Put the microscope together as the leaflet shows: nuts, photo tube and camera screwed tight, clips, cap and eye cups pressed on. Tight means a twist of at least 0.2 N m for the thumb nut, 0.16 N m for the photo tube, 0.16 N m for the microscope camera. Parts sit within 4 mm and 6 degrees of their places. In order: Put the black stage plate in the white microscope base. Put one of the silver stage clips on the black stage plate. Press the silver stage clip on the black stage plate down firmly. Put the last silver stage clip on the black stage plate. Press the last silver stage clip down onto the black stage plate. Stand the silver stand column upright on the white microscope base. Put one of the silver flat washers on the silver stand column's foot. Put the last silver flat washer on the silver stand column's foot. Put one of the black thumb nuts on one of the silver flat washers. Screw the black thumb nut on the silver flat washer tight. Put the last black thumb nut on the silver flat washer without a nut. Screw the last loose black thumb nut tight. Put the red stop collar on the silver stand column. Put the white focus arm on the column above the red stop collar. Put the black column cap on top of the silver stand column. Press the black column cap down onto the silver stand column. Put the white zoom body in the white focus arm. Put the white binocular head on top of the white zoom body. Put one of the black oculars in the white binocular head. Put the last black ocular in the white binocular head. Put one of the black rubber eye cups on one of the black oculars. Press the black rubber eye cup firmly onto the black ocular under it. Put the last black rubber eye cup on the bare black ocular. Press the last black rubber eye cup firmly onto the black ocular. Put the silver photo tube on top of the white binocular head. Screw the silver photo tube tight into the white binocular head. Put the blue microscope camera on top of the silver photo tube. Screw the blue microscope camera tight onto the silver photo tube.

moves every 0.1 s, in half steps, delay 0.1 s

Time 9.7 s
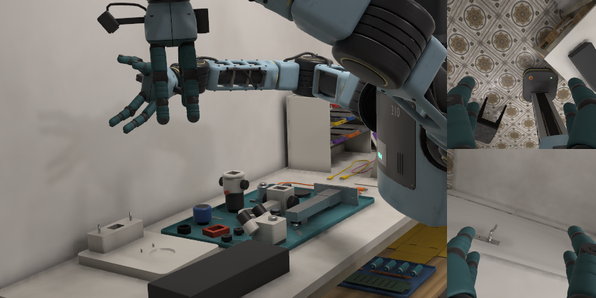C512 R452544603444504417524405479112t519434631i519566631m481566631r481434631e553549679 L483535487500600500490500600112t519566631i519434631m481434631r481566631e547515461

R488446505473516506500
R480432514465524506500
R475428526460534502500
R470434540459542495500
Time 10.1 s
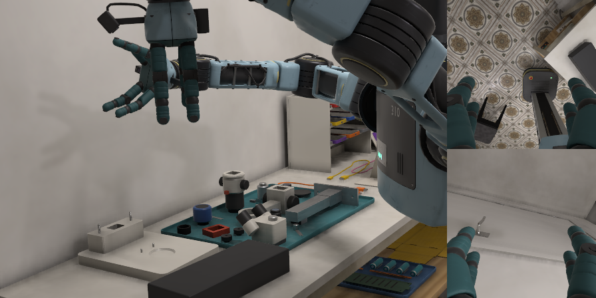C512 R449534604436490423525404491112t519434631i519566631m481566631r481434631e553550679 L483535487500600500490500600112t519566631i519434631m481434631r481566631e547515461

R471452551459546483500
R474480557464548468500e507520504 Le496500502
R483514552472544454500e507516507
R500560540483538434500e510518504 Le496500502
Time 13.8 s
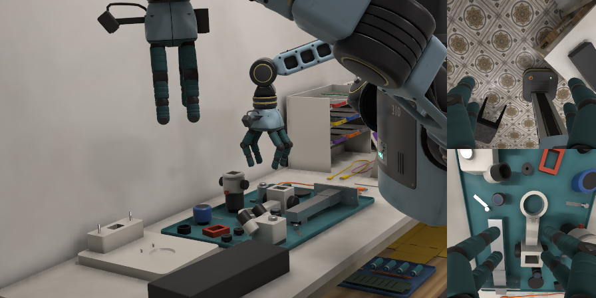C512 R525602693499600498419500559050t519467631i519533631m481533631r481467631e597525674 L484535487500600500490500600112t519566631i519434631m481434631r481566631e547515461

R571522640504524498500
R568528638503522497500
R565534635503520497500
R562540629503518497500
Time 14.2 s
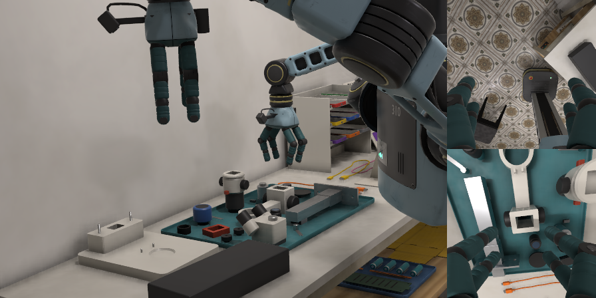C512 R537605717499600499428500570057t519463631i519536631m481536631r481463631e598528675 L484535487500600500490500600112t519566631i519434631m481434631r481566631e547515461

R557550620504516498500
R550564606503514500500
R539580585503510500500
R528590565
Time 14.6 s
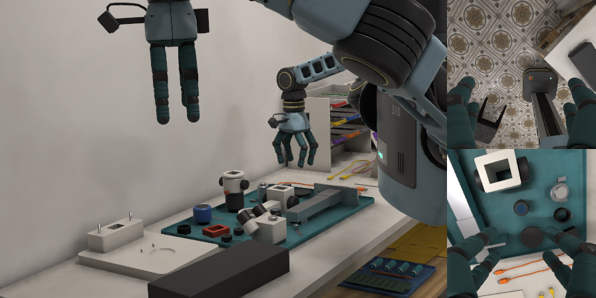C512 R547613738499600499436501577057t519463631i519537631m481537631r481463631e592536680 L484535487500600500490500600112t519566631i519434631m481434631r481566631e547515461

R515582543504504498500
R507564525
R501538511
hold
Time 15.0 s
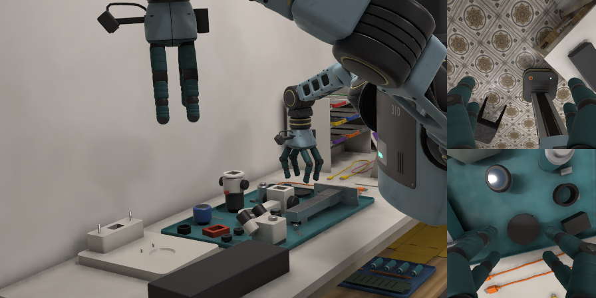C512 R551627747500600499438500579057t519463631i519537631m481537631r481463631e585545683 L483535487500600500490500600112t519566631i519434631m481434631r481566631e547515461

R499506499
hold
hold
hold
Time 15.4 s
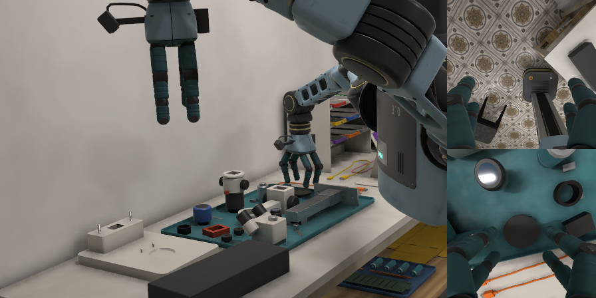C512 R550629748500600500438500579057t519463631i519537631m481537631r481463631e583547683 L484535487500600500490500600112t519566631i519434631m481434631r481566631e547515461

hold
hold
hold
R500500497
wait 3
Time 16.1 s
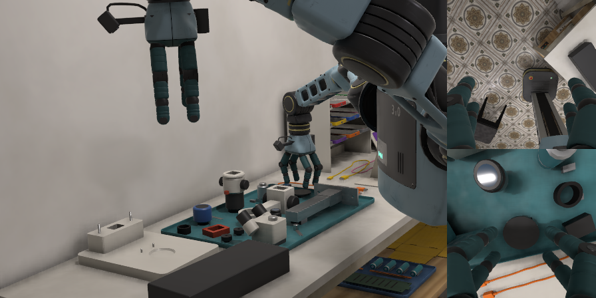C512 R550630748500600500438500579057t519463631i519537631m481537631r481463631e583547683 L483535487500600500490500600112t519566631i519434631m481434631r481566631e547515461

R503516497
R503532497499498501500
R500540497
R501536499
R500522500500500500500
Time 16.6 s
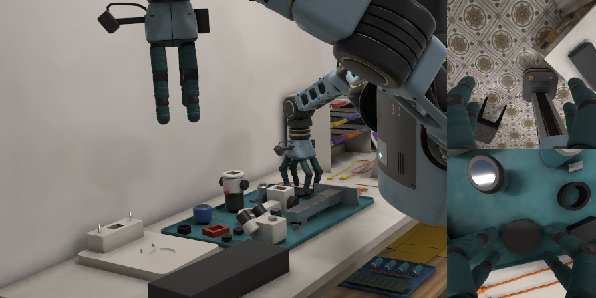C512 R550634748500600500438500578057t519463631i519537631m481537631r481463631e581549684 L484535487500600500490500600112t519566631i519434631m481434631r481566631e547515461

hold
hold
hold
Rt500506500i500494500m500494500r500506500
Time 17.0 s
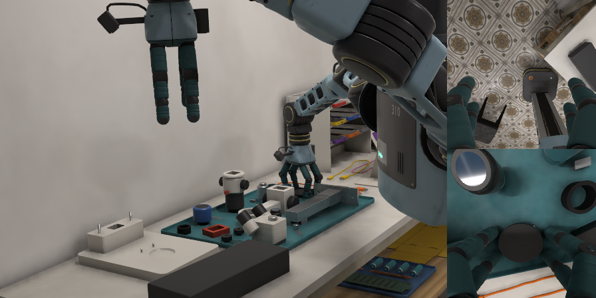C512 R550637748500600499438500578057t519463631i519537631m481537631r481463631e580551684 L484535487500600500490500600112t519566631i519434631m481434631r481566631e547515461

Rt500503500i500495500m500495500r500505500
Rt500512498i500481497m500481497r500519497
R503498497t500505500i500495500m500495500r500505500
Rt500501500i500499500m500499500
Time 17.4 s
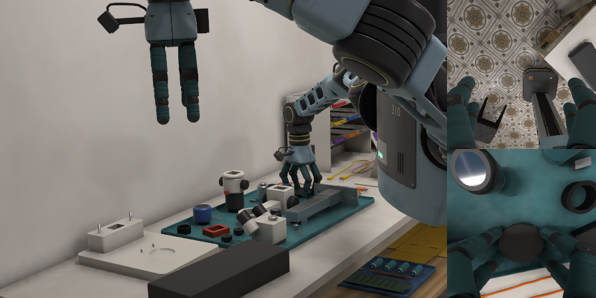C512 R550637748500600499438500578044t519469631i519529631m481529631r481471631e580551684 L483535487500600500490500600112t519566631i519434631m481434631r481566631e547515461

Rt500511498i500482496m500483496r500518496
Rt500522493i500466487m500467487r500533487
Rt500527491i500460482m500461482r500539482
Rt500523492i500464484m500465485r500535484
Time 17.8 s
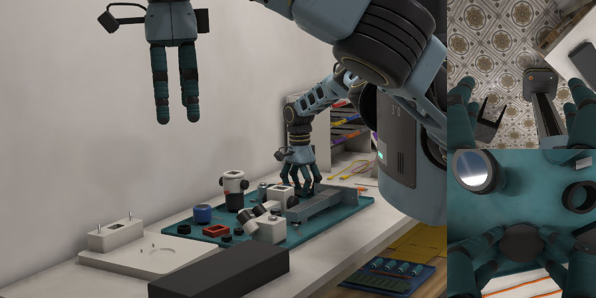C512 R550637748500600499438500578040t519472630i519528631m481527630r481472631e580550684 L484535487500600500490500600112t519566631i519434631m481434631r481566631e547515461

Rt499518494i500468487m500471488r500532487
Rt499514496i500472490m500476491r500527490
Rt499512497i500475492m500479493r500524492
Rt499511498i500477493m500481494r500522493
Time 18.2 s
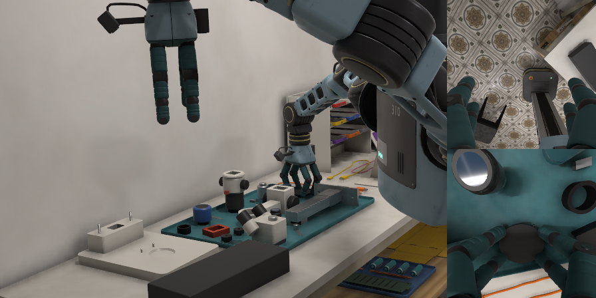C512 R550637748500600499438500578039t520473630i519528631m481525630r481472631e580550684 L483535487500600500490500600112t519566631i519434631m481434631r481566631e547515461

Ri500478493m500482494
Rr500522493
R501490499
R501476499
R504464498t498512497i501477493m501479494
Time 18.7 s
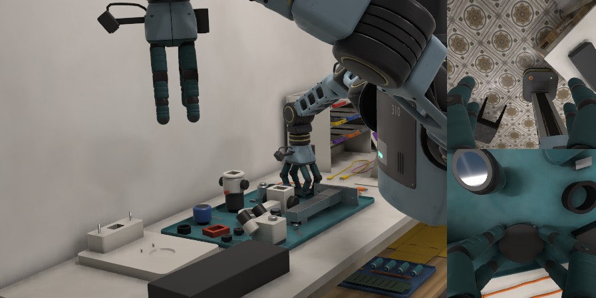C512 R550637748500600499438500578040t520472630i519528631m481527630r481472631e580550684 L483535487500600500490500600112t519566631i519434631m481434631r481566631e547515461

R504456498
R503462497
Rt499513497i501477492m501478493r501523492
hold
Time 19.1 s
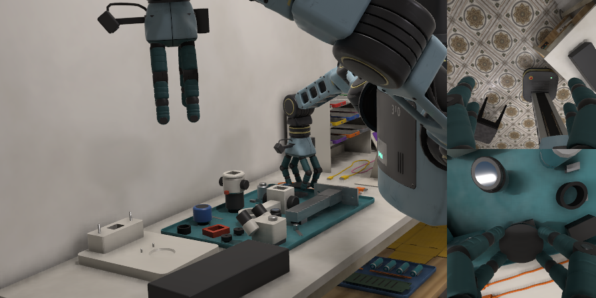C512 R550631748500600500438500578040t519472630i519528631m481527630r481472631e583547684 L484535487500600500490500600112t519566631i519434631m481434631r481566631e547515461

R501496499
hold
hold
R495476490
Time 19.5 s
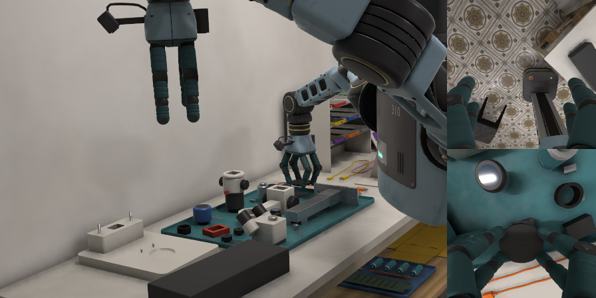C512 R550630748500600499438500578040t519472630i519528631m481527630r481472631e583547683 L483535487500600500490500600112t519566631i519434631m481434631r481566631e547515461

R485454478500496500500
R466436454500486500500
R445432427500476500500i501476492m501478493r501523492
R426436402500464500500
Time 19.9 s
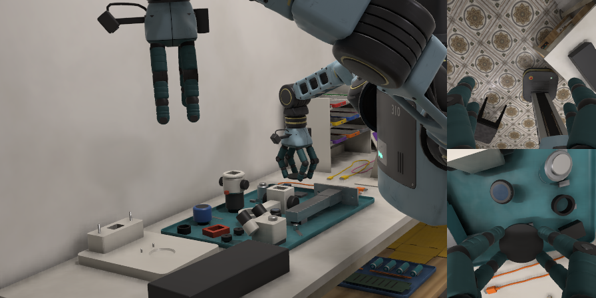C512 R546623743500600500435500576040t519472630i519528631m481527630r481472631e586543683 L484535487500600500490500600112t519566631i519434631m481434631r481566631e547515461

R412442385499454501500i501476492m501478493r501523492
R406452374497444500500i501476492m501478493r501523492
R403460368497438500500i501476492m501478493r501523492
R404468367497432500500i501476492m501478493r501523492
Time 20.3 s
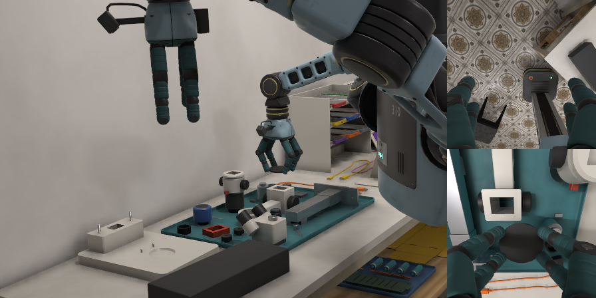C512 R532613725500600500417500556040t519472630i519528631m481527630r481472631e590536680 L483535487500600500490500600112t519566631i519434631m481434631r481566631e547515461

R404474367497430500500i501476492m501478493r501523492
R403482366497426500500i501476492m501478493r501523492
R401492367497424500500i501477492m501478493r501523492
R400502366497422500500i501477492m501478493r501523492
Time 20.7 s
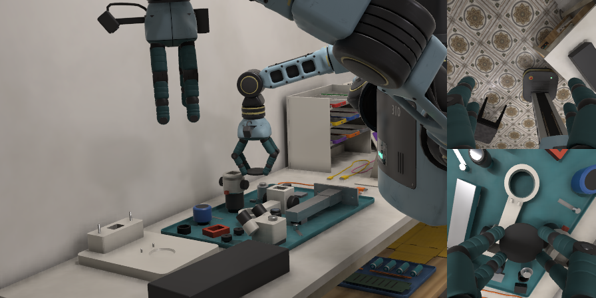C512 R515610703501600500402501518040t519472630i519528631m481527630r481472631e587536681 L484535487500600500490500600112t519566631i519434631m481434631r481566631e547515461

R401508367497424500500i501477492m502478493r502523492
R400514366499424501500i502477492m502478493r502523492
R401520367499426501500i502477492m502478493r502523492
R400526369499428501500t500492503i500512504m500512504r500488504
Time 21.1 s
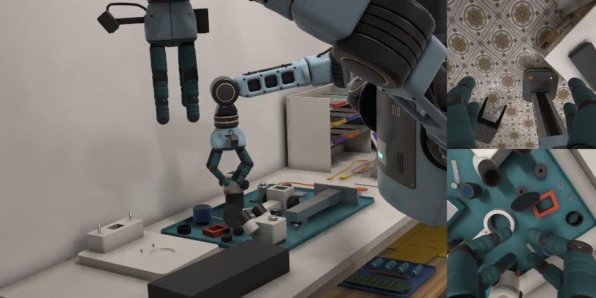C512 R498611681502600500403502474012t519483628i519511625m481510626r481489625e575544683 L483535487500600500490500600112t519566631i519434631m481434631r481566631e547515461

R401530370499430501500m500518506
R400536371499434501500t500491503i500517506
R400540371499440501500
R404544370499446501500
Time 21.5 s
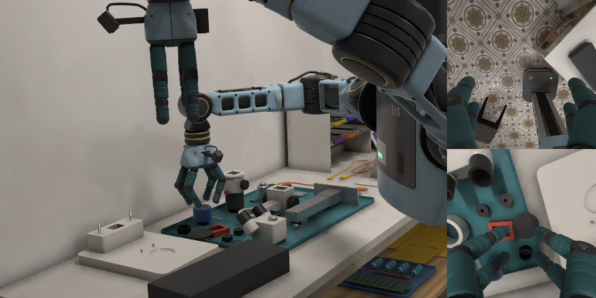C512 R481617660502600500421502438035t519474631i519524631m481524631r481476631e557560681 L483535487500600500490500600112t519566631i519434631m481434631r481566631e547515461

R410546372501454501500
R419546383501466501500e402546421
R429544397500478503500e417534424
R447538421
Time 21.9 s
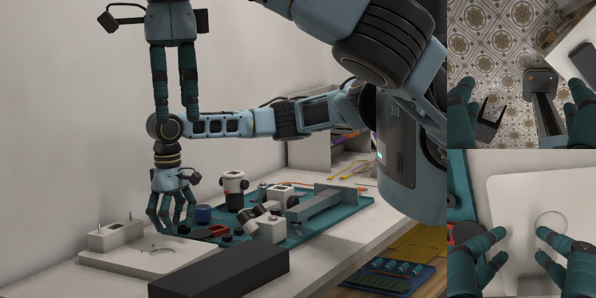C512 R466625639503600500439502421037t519473631i519526631m481526631r481474631e538573669 L483535487500600500490500600112t519566631i519434631m481434631r481566631e547515461

R464534444502496504500
R481522470
hold
hold
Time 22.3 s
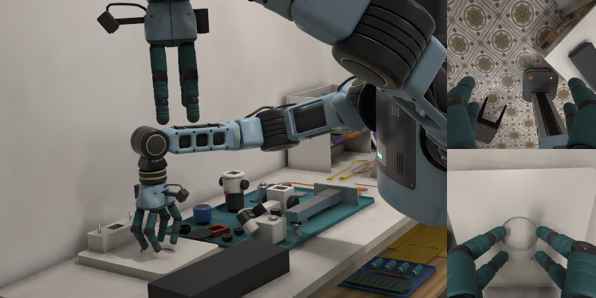C512 R459630630502600500442502419037t519473631i519526631m481526631r481474631e530576660 L483535487500600500490500600112t519566631i519434631m481434631r481566631e547515461

hold
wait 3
R503500503 L503500500
hold
hold
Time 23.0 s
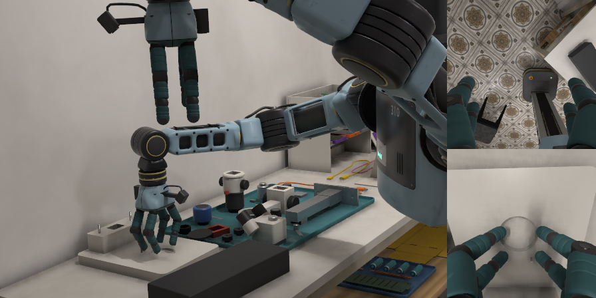C512 R459630630502600501442501419037t519473631i519526631m481526631r481474631e530576660 L483535487500600500490500600112t519566631i519434631m481434631r481566631e547515461

hold
hold
R512486516500482500500t500491500i500510500m500510500r500490500
R526478534500460500500
R536476553500432500500
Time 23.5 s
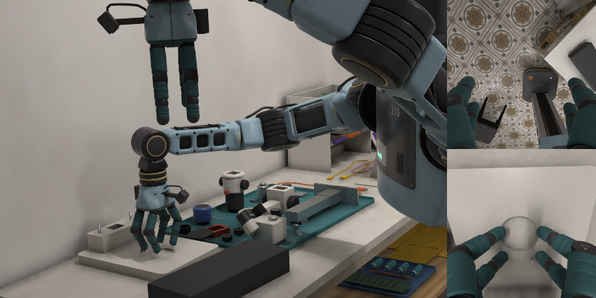C512 R459630631502600501443501418040t519472631i519528631m481528631r481472631e530576661 L483535487500600500490500600112t519566631i519434631m481434631r481566631e547515461

R543482563499410499500t500497500
R544488565499394499500
R543492563499388499500
R543494563500386500500
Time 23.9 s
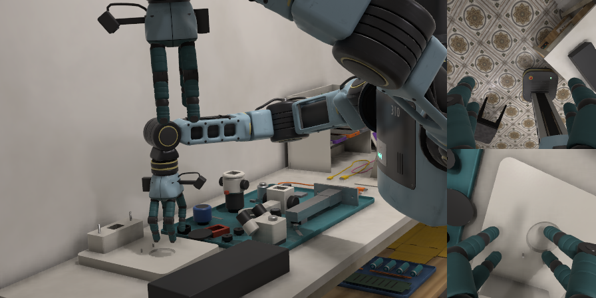C512 R466627640501600501486501401055t519464631i519536631m481535631r481465631e537573668 L484535487500600500490500600112t519566631i519434631m481434631r481566631e547515461

R545496564500384500500
R548496567500388500500
R548498569499394499500
R546504565499418499500
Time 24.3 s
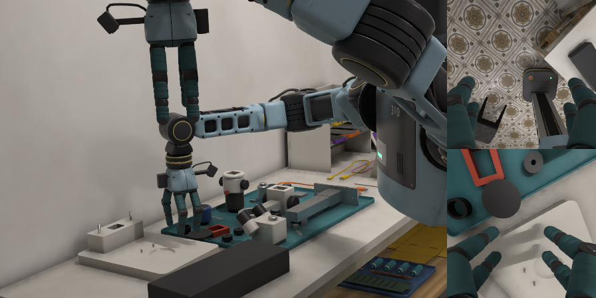C512 R473626651500600501550501413055t519464631i519536631m481536631r481464631e546568675 L483535487500600500490500600112t519566631i519434631m481434631r481566631e547515461

R540510557500444500500
R529510536500470500500
hold
hold
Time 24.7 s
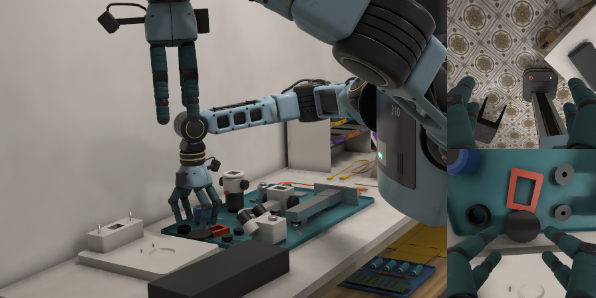C512 R480628661500600500579500439055t519464631i519536631m481536631r481464631e554564679 L484535487500600500490500600112t519566631i519434631m481434631r481566631e547515461

R503500500
hold
hold
R504516498
R506532500501500499500
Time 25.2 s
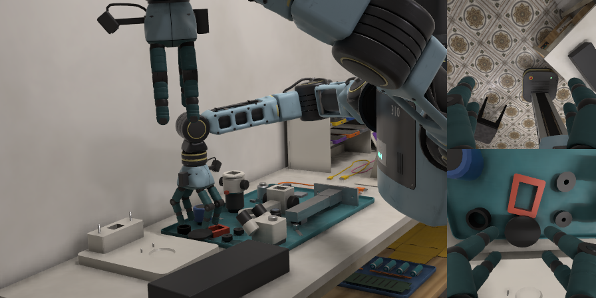C512 R481628662500600500580500440055t519464631i519536631m481536631r481464631e555563680 L483535487500600500490500600112t519566631i519434631m481434631r481566631e547515461

R506542500
R506538500
R504524498
R503510500
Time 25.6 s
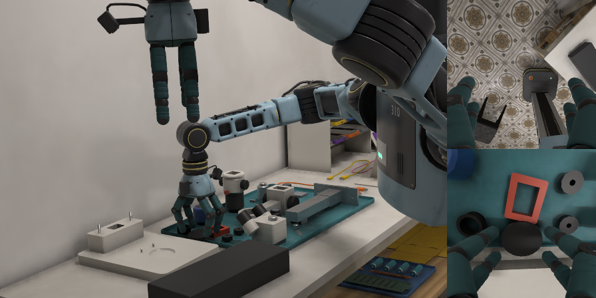C512 R481634662501600501580499440056t519464631i519536631m481536631r481464631e554565679 L483535487500600500490500600112t519566631i519434631m481434631r481566631e547515461

hold
hold
R503502500500500500500
hold
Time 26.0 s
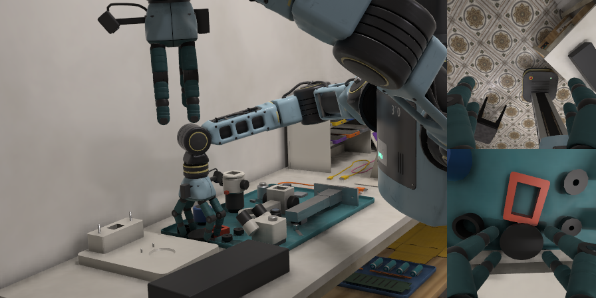C512 R481635662501600501580500440056t519464631i519536631m481536631r481464631e554565679 L484535487500600500490500600112t519566631i519434631m481434631r481566631e547515461

Rr500499501
R501502499503500497500
R498506496509500492500m500501501
R500506494512500492500
R500508494
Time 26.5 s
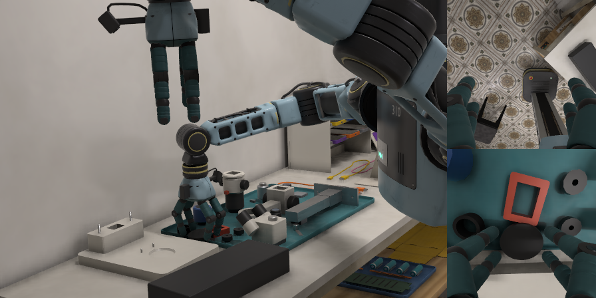C512 R481635662502600503580500440056t519464631i519536631m481536631r481464631e553566679 L484535487500600500490500600112t519566631i519434631m481434631r481566631e547515461

hold
hold
R500504500
hold
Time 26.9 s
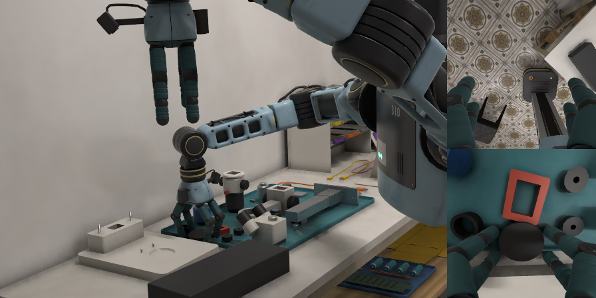C512 R481636661504600506580500440056t519464631i519536631m481537632r481464632e551567678 L483535487500600500490500600112t519566631i519434631m481434631r481566631e547515461

Rt500505500i500495500m500494500r500506500
Rm500490500r500510500
Rt500505500i500495500m500495500r500505500
Rt500505500i500495500m500494499r500506499
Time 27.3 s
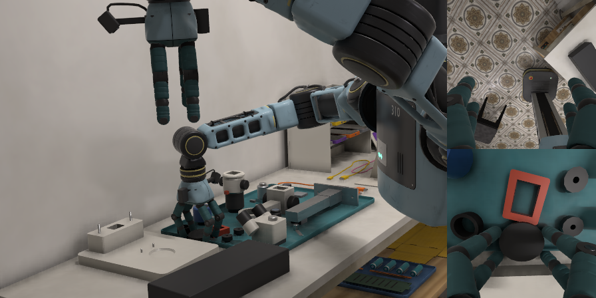C512 R481636661504600506580500440049t519468631i519533631m481532632r481469632e551567678 L484535487500600500490500600112t519566631i519434631m481434631r481566631e547515461

Rt500506499i500491499m500492498r500508498
R503498500t500517495i500474493m500475492r500525492
Rt500526490i500460483m500463484r500536484
Rt500525491i500462484m500467486r500532486
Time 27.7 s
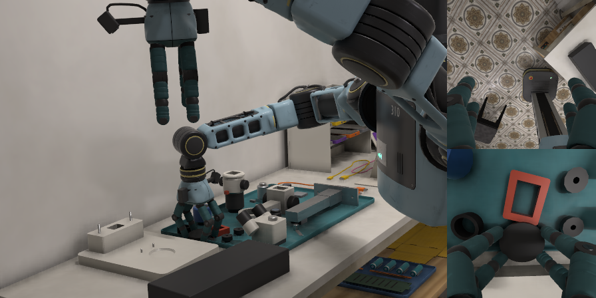C512 R481636662504600506580500440044t519471631i519531631m481527630r481475630e552567678 L483535487500600500490500600112t519566631i519434631m481434631r481566631e547515461

Rt499521493i500466487m500472489r500525490
Rt499519495i500469489m500479493r500518494
Rt499517496i500472491m500483495r500514496
Rt499515496i500474492m500487496r500510497
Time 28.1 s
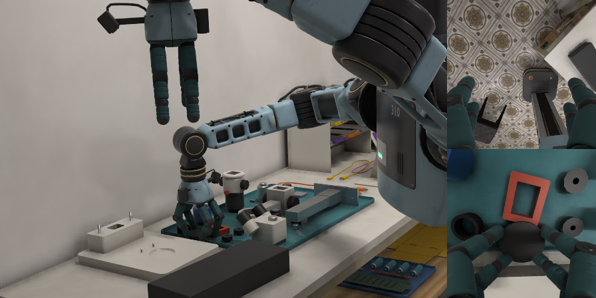C512 R481636662504600506580500440044t520471630i519531631m481521629r481481629e552567678 L483535487500600500490500600112t519566631i519434631m481434631r481566631e547515461

Rt499514497i500477493m500490497r500507498
Rt499512497i500479494m500492498r500506499
Ri500480495m500493498r500505499
R503498497t499511498i500481495m500494498
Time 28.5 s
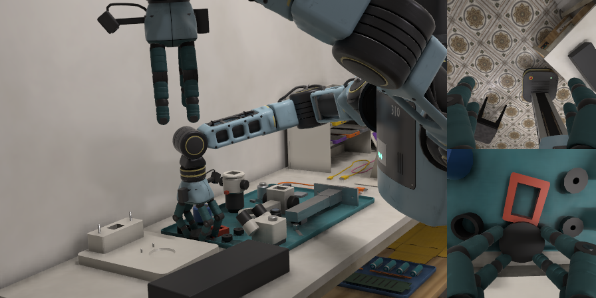C512 R481636662504600506580500440044t519471630i519531631m481522630r481479630e552567678 L483535487500600500490500600112t519566631i519434631m481434631r481566631e547515461

Ri500482495r500505498
Rm500494499
hold
Ri501481495
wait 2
R501484499
R501468499
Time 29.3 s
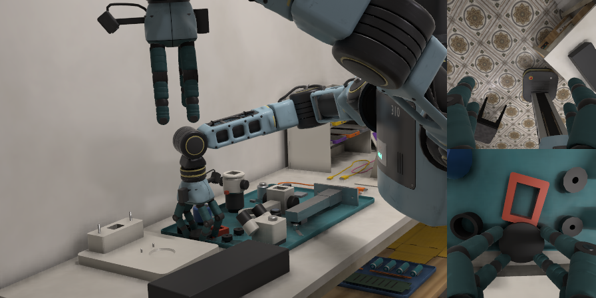C512 R481636661504600506580500440044t519470631i519530631m481522630r481478630e552567678 L483535487500600500490500600112t519566631i519434631m481434631r481566631e547515461

R504458498
R506458500
R506468500
hold
